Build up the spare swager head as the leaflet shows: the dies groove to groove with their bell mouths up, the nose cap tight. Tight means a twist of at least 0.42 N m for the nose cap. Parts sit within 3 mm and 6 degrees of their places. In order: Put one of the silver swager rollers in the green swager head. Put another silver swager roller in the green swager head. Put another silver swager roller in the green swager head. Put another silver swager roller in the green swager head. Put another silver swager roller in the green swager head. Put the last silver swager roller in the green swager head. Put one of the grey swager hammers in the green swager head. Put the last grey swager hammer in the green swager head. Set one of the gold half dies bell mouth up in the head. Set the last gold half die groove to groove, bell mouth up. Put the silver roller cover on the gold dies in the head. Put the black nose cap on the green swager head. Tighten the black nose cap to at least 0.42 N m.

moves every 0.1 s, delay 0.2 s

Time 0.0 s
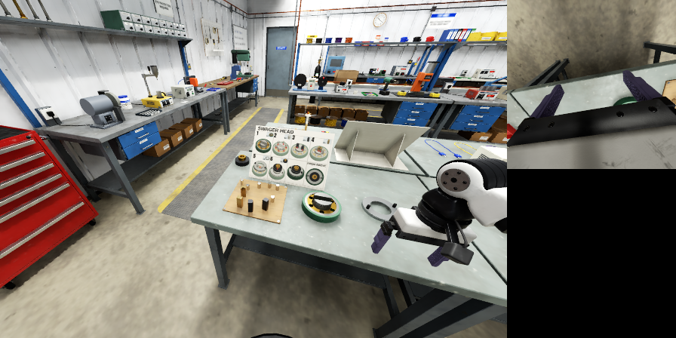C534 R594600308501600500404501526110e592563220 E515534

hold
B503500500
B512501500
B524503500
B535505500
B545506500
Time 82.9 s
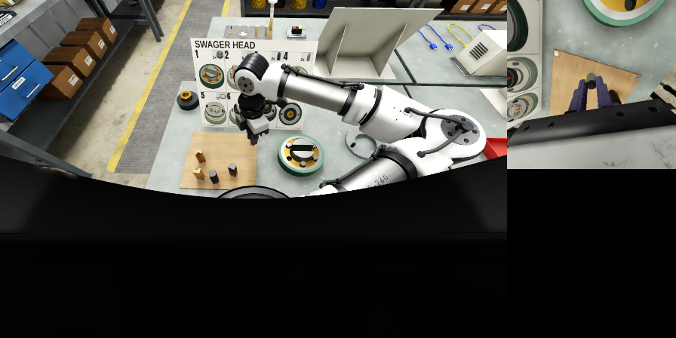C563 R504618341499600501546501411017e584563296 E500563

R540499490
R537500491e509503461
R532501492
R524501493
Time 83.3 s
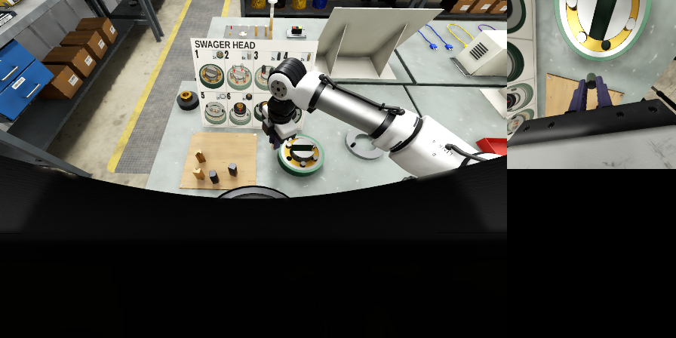C563 R522618336499600501546502411017e591565276 E500563

R517503495
R511506497
R506510498
R502515498
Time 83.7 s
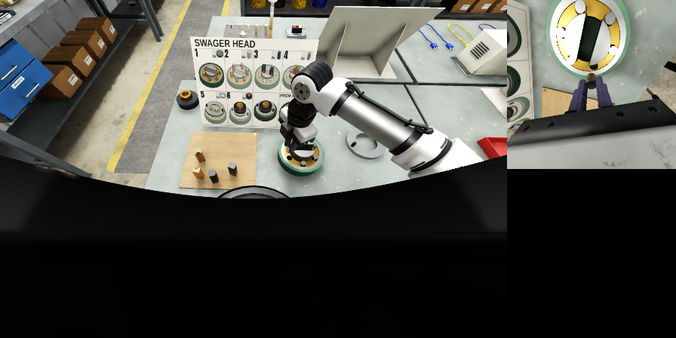C563 R534618333499600501546501411017e593566265 E500563

R500517499e501506499
R500514500
R500510501
R500506500
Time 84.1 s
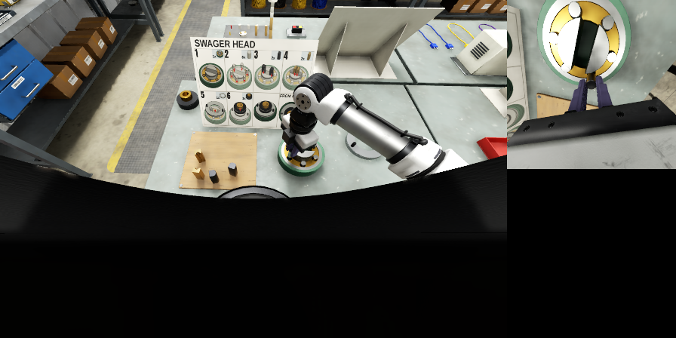C563 R535625332499600501546501411017e594570263 E500563

hold
R500499500
hold
hold
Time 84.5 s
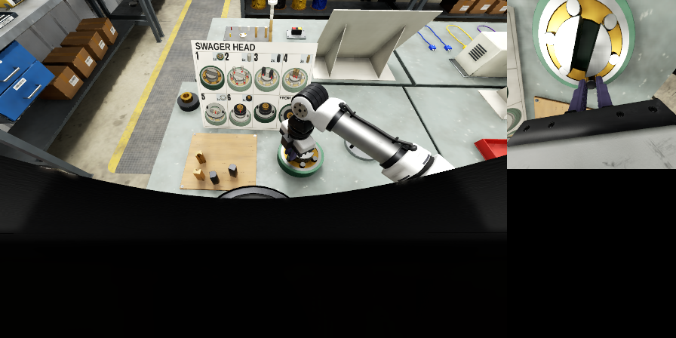C563 R535629333499600501546501411017e594573263 E500563

hold
R501500500
R501501500
R501503500
R500504500
R500505500
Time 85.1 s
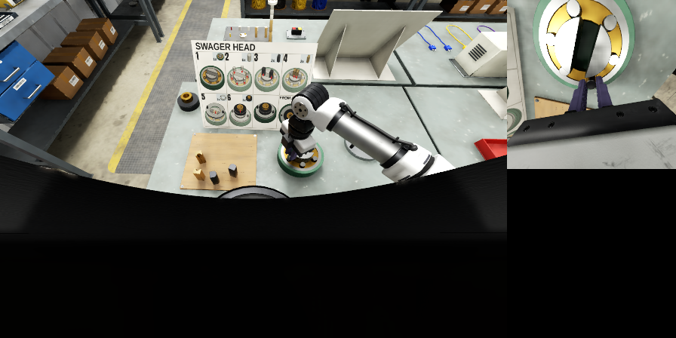C563 R535629333499600501546501411017e594573263 E500563

R500506500
R500507500
R500507500
R500506500
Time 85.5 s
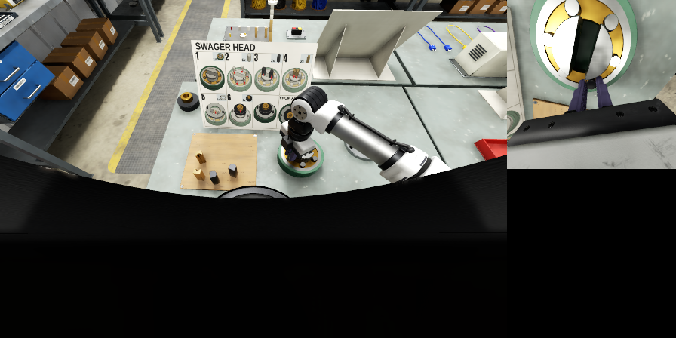C563 R536632333499600501546501411017e594574263 E500563

R500504500
hold
hold
hold
